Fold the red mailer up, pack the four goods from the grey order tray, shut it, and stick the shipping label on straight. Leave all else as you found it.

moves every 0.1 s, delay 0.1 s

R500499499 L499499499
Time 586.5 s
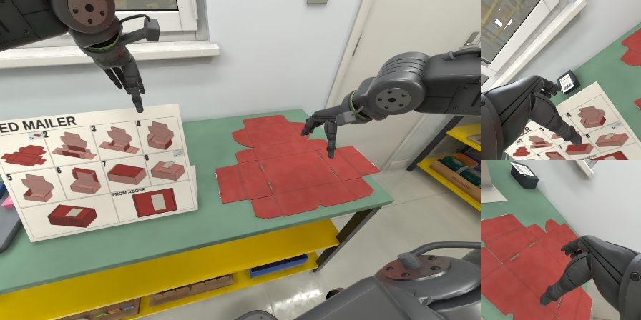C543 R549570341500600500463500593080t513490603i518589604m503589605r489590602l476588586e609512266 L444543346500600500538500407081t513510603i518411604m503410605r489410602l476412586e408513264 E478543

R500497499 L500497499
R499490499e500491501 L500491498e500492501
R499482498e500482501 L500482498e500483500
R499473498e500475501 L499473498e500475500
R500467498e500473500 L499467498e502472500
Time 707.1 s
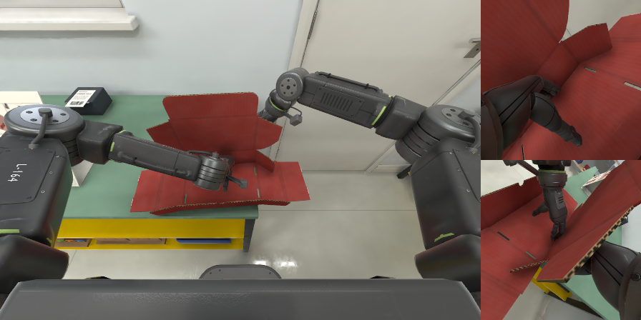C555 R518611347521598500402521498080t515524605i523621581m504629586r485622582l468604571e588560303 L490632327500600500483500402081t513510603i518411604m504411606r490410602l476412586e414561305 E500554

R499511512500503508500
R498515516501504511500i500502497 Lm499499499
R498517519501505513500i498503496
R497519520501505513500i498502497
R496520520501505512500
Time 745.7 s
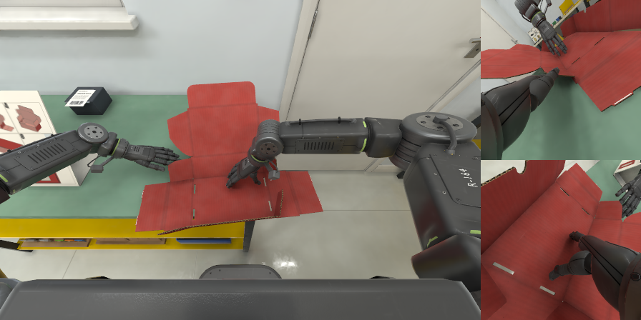C555 R511631320536593500407536501080t515524605i523620582m513627587r485622581l468604571e587564304 L427633333516599497402515487024t546413562i522382585m504371586r485379582l467397572e380568269 E500554

Rm487499501 L516481479502496508500
Rm487501499 L519483479502494508500i501497494
Rm487503497 L521486480501493508500i501497494
Rm487502497 L523488481500492507500i502497494
Rm488501498 L524490481500491507500i502497494
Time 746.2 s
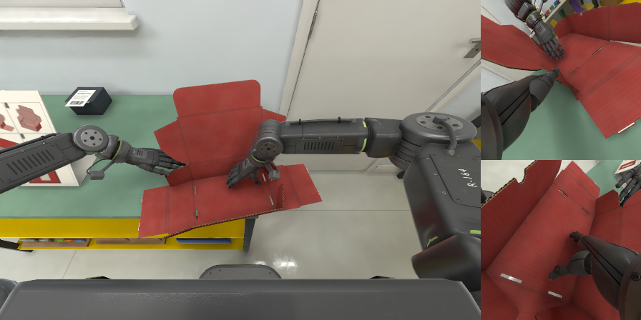C555 R511631320537593500407537500080t515524605i523620581m501629585r485622581l468604571e586564304 L433626325503600499402503479025t546413562i521380583m504371586r485379582l467397572e375562261 E500554

Rm494500500 L524492481499490507500i502498494
Rm504499502 L525494481499489507500i502498494
Rm513497504r501500500 L526499482498488507500i502499496
Rm513500500 L526502484498489506500i502498495e503500510
Rm513505493 L519503489498492504500i501498498
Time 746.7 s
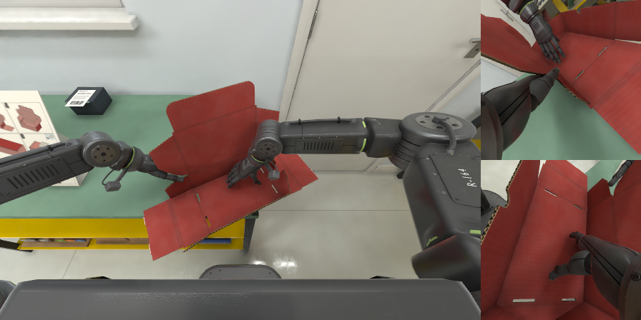C555 R511631320537593500407537500080t515524605i523620581m501629586r485622581l468604571e586564304 L443624317493600497407492464026t546413562i523378577m504371586r485379582l467397572e375560260 E500554

Rm513504493 L510502494t502500500i501499499
Rm511504493 L495501498500501500500t502500500i500500501
Rm501503495 L482501500500505500500t501500500i500501502
Rm493498504 L473502504501508499500t498499500i500501502
R501497499m490496506 L471502508501509499500t497499500i500501503
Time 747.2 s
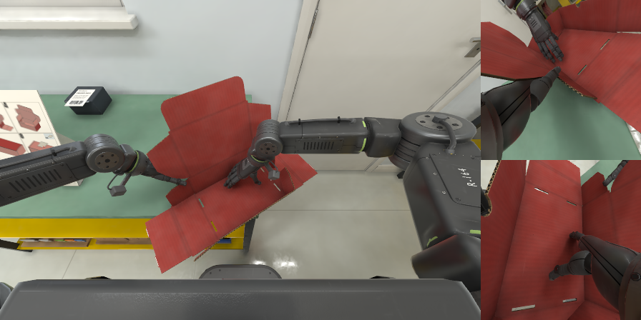C555 R511631320537593500407537500080t515524605i523620582m513634578r485622582l468603572e586564304 L443625316491600496408490462027t549414562i523377577m504371586r485379582l467397572e375560260 E500554

R501484499 L470503513501510498500i499502504
R502467499m493496505 L471502515501510497500i499501502
R508457496500499501500m496497503 L476493509501510497500i499501502
R517454491500498503500m499499501 L481483501501509497500i500501501
R524456486499497505500 L485474494501509498500
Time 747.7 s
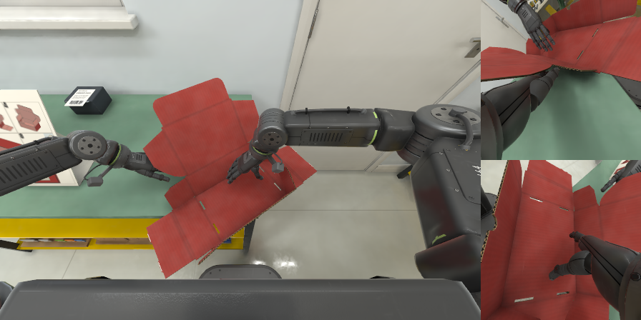C555 R513620319537593500407537500080t515524605i523620581m502628587r485622582l468603572e588560303 L431625320495600499403494476025t546413562i522379580m504371586r485379582l467397572e374559257 E500554

R529459484499496505500m502501499 L489470492501509498500
R536469487499497505500m501501499 L498470496500509498500
R543482490499498505500 L508472502500508497500
R549493494499499505500e542498461 L517477506500507497500
R553500497499500505500 L523480507500506497500
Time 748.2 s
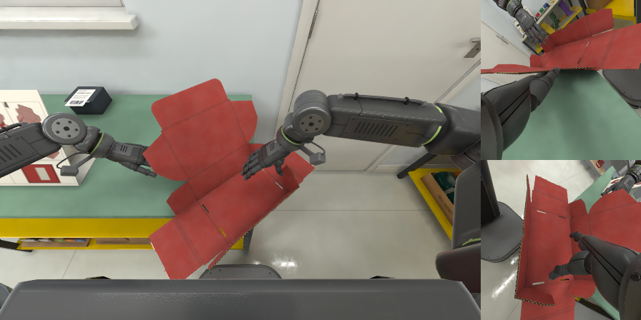C555 R526607315529596501404529496080t515524605i523620581m504629586r485622582l468603572e603554294 L429613320498600500401499488025t547413562i523380581m504371586r485379582l467397572e373556255 E500554

R554502498500500505500 L527485506
R553502497500500505500 L531489505
R553502497500500505500 L532491505500501500500
R553504498499500505500 L532492505500502500500
R553507498499500505500 L533493505
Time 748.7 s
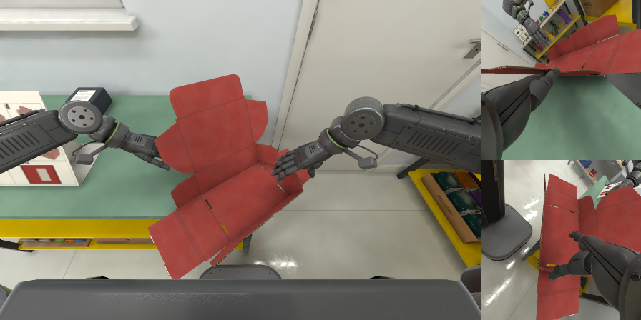C555 R548609314521598501402521495080t515524605i523620581m504629586r485622582l468603572e619555274 L441608323500600500400500493025t547413562i523380581m504371586r485379582l467397572e375557263 E500554

R552510498499500506500 L533493505
R553511498500501506500 L533493505500501500500
R551511497500501506500 L532493505e512500524
R538508497500500504500 L524495503
R520504498500500502500 L513497501501501500500
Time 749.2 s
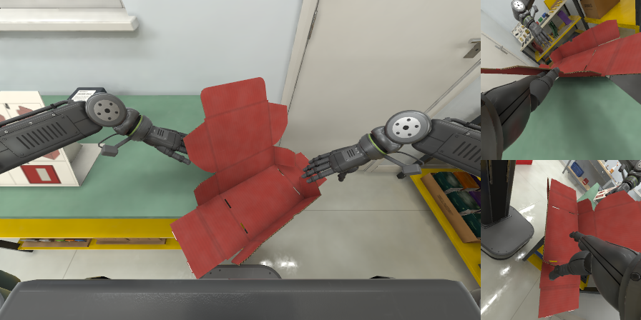C555 R570613313512599500401512496080t515524605i523620581m504629586r485622582l468603572e626555256 L455606325500600500400500495025t547413562i523380581m504371586r485379582l467397572e379559273 E500554

hold
hold
L499500499500500499500
R500499499500500500500
hold
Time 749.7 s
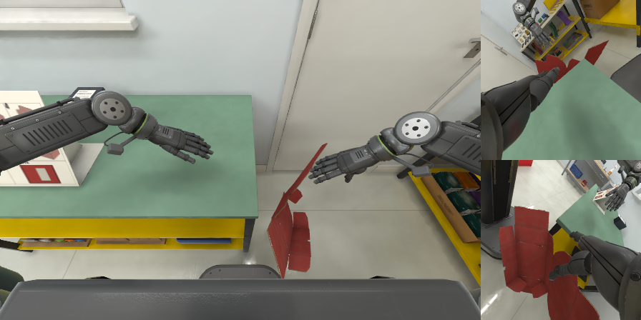C555 R573613313511599500401511496080t515524605i523620581m504629586r485622582l468603572e627555253 L457605325500600500400500496025t547413562i523380581m504371586r485379582l467397572e381558275 E500554

L500499499
hold
hold
hold
hold
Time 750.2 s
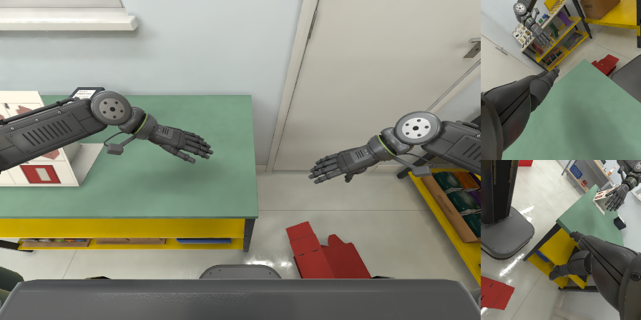C555 R573613313511599500401511496080t515524605i523620581m504629586r485622582l468603572e627555253 L457605325501600500400501496025t547413562i523380581m504371586r485379582l467397572e381558275 E500554

hold
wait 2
Rt500496501i499496505m500498503r500500501
Rt498485502i498490511m500489510r501495506l501499501
Rt498475501i496478519m500474517r502489510l502497504
Rt496471498i496476517m500469516r503475517l505492509
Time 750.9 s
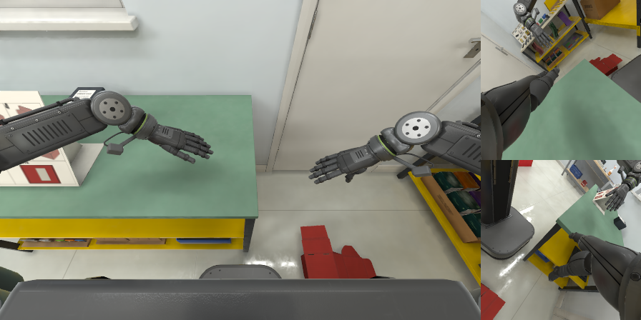C555 R573613313511599500401511496080t515521606i522617586m504626589r486621583l468603572e627555253 L457605325501600500400501496025t547413562i523380581m504371586r485379582l467397572e381558275 E500554

Rt499476496i497483511m500472510r503475514l508484514
Ri499488506r502483509l506488510
Rm500493501r501490504
Rl501498501
R501501499 L499500498
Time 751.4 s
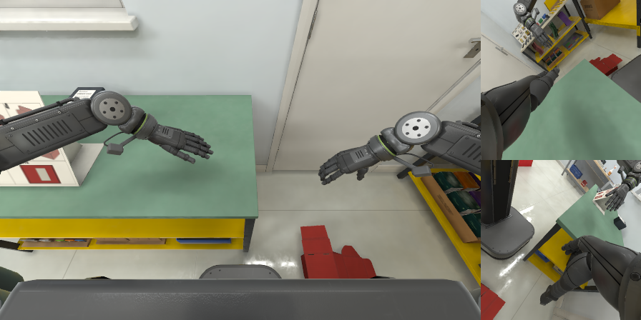C555 R573613313511599500401511496080t513490603i518590604m504590606r489593601l476588586e627555253 L457605325500600500400501496025t547413562i523380581m504371586r485379582l467397572e381558275 E500554

R504504497499503497500 L498501496
R509510495499507494500 L496501493
R514516492498511490500 L493502490500499501500
R519521491498514487500 L491503487
R521523490497516485500 L490504485500498501500
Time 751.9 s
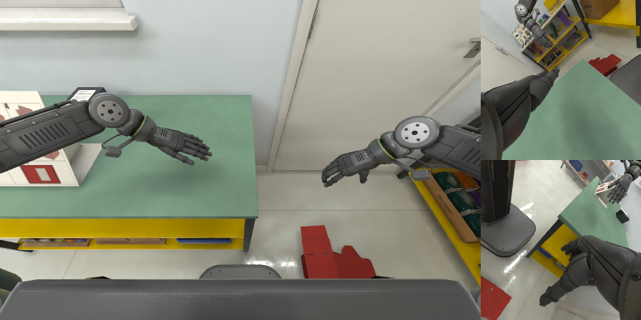C555 R576616312516599498401516502080t513489603i518589604m504590606r489590602l477586587e627555252 L456605324500600500400500495025t547413562i523380581m504371586r485379582l467397572e380558273 E500554

R523525489497517485500 L490504484500498501500
R524525489497518484500 L490504485
R524525489498518484500 L490504485500498501500
R524526489498517484500 L490504484
R524526490498517484500 L489503484499498501500
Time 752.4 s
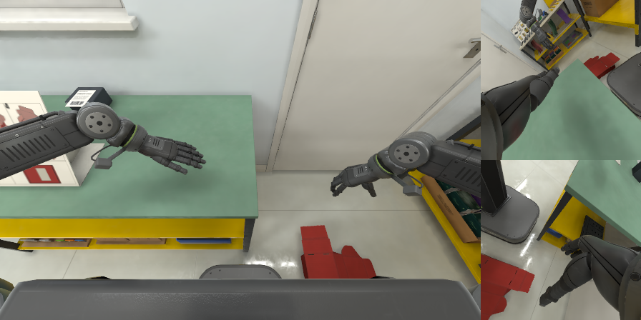C555 R586627307536592487411538525080t513489603i518589604m504590606r489590602l477586587e628555249 L451607318499600500400499493025t547413562i523380581m504371586r485379582l467397572e376558267 E500554

R524526490497517484500 L489503484
R524526490497517484500 L489503484499499501500
R523526491497517484500 L490503484500499501500
R524526492498517484500 L490504484500498501500
R524526491498517485500 L490504484
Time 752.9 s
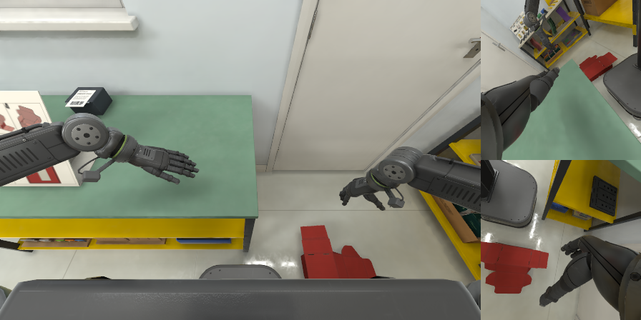C555 R597638303551581471431558543080t513489603i518589604m504590606r489590602l477586587e627557250 L447609311498600500400498491025t547413562i523380581m504371586r485379582l467397572e373556259 E500554

R525526491498517485500 L489505484500498501500
R525526491497517484500e496508514 L489505485
R525526491497517484500 L489505485500499501500
R525526492497517484500 L489504485499499501500
R525527492498517484500 L489504485499498501500
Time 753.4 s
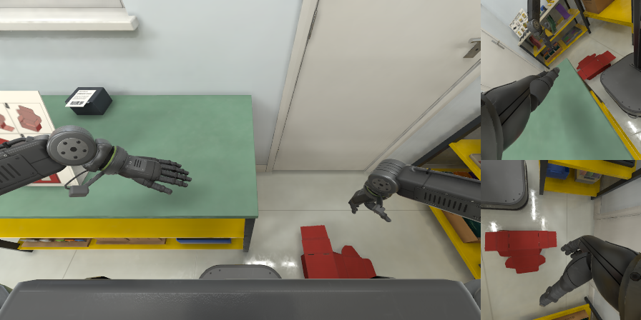C555 R608649299558567454459573554080t513489603i518589604m504590606r489590602l477586587e626561255 L442611305496600500401496488025t547413562i523380581m504371586r485379582l467397572e371555251 E500554

R525527491498517484500 L490504485
R525527491497517484500 L490505485500498501500
R525526491497517485500 L489505485
R525526490497517485500 L489505484500499501500
R525527490498517484500e487518519 L488505484500499501500
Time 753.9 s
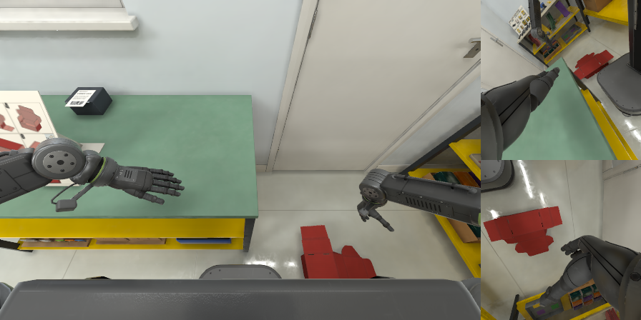C555 R619660295557551436491582557080t513489603i518589604m504590606r489590602l477586587e623567262 L438613299495600500401495486025t547413562i523380581m504371586r485379582l467397572e370553243 E500554

R525528490498517484500 L488505485500498501500
R526528491498517484500 L489504485
R525526491498516485500 L490504485499498501500
R521522492498514488500 L492503487e500498485
R515516494498510490500 L493502490
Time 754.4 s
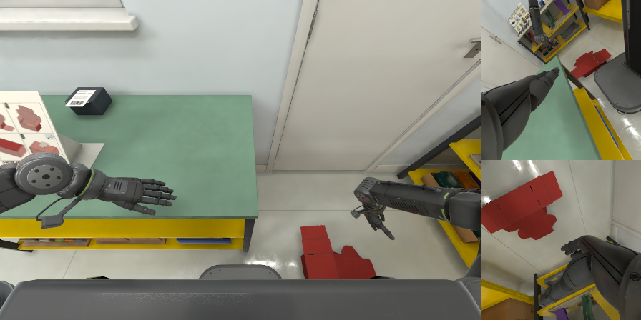C555 R630671290549535420525582552080t513489603i518589604m504590606r489590602l477586587e616577270 L433615293494600499402494484025t547413562i523380581m504371586r485379582l467397572e370550235 E500554

R509509497499506494500
hold
hold
hold
hold
R500500499 B500498505
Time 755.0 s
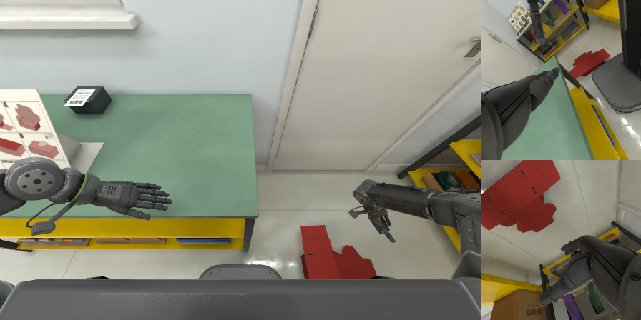C555 R634675289544530415537580547080t513489603i518589604m504590606r489590602l477586587e613581272 L431615290494600499402493483025t547413562i523380581m504371586r485379582l467397572e370549232 E500554

B500492518
B500485535
B500479549
B500475559
B500473565
